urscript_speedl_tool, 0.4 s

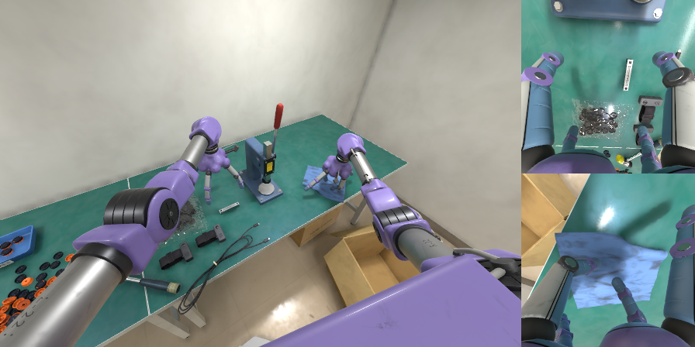R 358 740 705, -6 99 12, -39 -13 91, 36, tips 0 -32 182, 144 0 160, 0 24 179, -143 0 160. L -193 636 608, 0 100 0, 98 0 -19, 195, tips 0 110 179, 110 0 179, 0 -110 179, -110 0 179. Camera 784, 0 69 72, 100 0 0

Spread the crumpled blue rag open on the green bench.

speedl(in_tool([0.011, 0.044, -0.001, 0.28, 0.00, -0.04]), a=5) # right
rq_move(217) # right
set_thumb([0.000, 0.004, -0.002]) # right
set_index([0.000, 0.000, 0.000]) # right
set_middle([0.000, 0.000, 0.000]) # right
set_ring([0.000, 0.000, 0.000]) # right
speedl(in_tool([0.000, 0.000, 0.000, 0.00, 0.00, 0.00]), a=5) # left
rq_move(0) # left
set_thumb([0.000, 0.000, 0.000]) # left
set_index([0.000, 0.000, 0.000]) # left
set_middle([0.000, 0.000, 0.000]) # left
set_ring([0.000, 0.000, 0.000]) # left
